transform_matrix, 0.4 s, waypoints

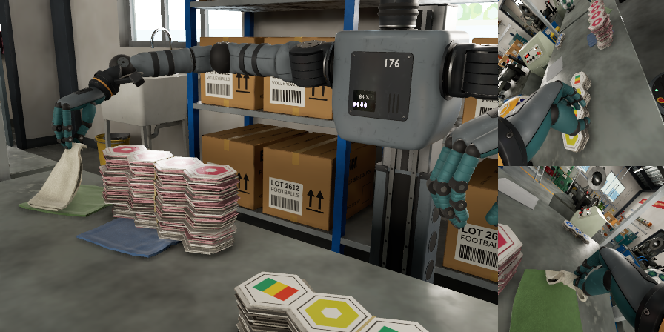R 430 -583 139, 27 -2 -96, 96 -7 28, 1, tips 16 37 125, 23 54 127, 7 52 127, -13 47 121, -27 49 109. L 430 265 184, 0 0 -100, -42 91 -1, 23, tips 15 -28 124, 21 -66 125, 4 -66 125, -13 -66 122, -28 -68 110. Camera 960 382 369, -74 -62 -27, -64 77 0
right matrix: 0.071 0.959 0.275 0.430 0.997 -0.069 -0.016 -0.583 0.004 0.275 -0.961 0.139; gripper: 0.001; thumb: 0.016 0.037 0.125; index: 0.023 0.054 0.127; middle: 0.007 0.052 0.127; ring: -0.013 0.047 0.121; little: -0.027 0.049 0.109
left matrix: -0.908 -0.419 0.003 0.430 -0.419 0.908 -0.005 0.265 -0.001 -0.006 -1.000 0.184; gripper: 0.023; thumb: 0.015 -0.028 0.124; index: 0.021 -0.066 0.125; middle: 0.004 -0.066 0.125; ring: -0.013 -0.066 0.122; little: -0.028 -0.068 0.110

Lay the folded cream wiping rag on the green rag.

right matrix: -0.049 0.983 0.177 0.400 0.999 0.048 0.009 -0.591 0.000 0.177 -0.984 0.089; gripper: 0.000; thumb: 0.021 0.077 0.103; index: 0.018 0.027 0.113; middle: 0.005 0.039 0.119; ring: -0.013 0.048 0.121
left matrix: -0.908 -0.419 0.003 0.430 -0.419 0.908 -0.004 0.265 -0.001 -0.005 -1.000 0.183; little: -0.028 -0.067 0.110
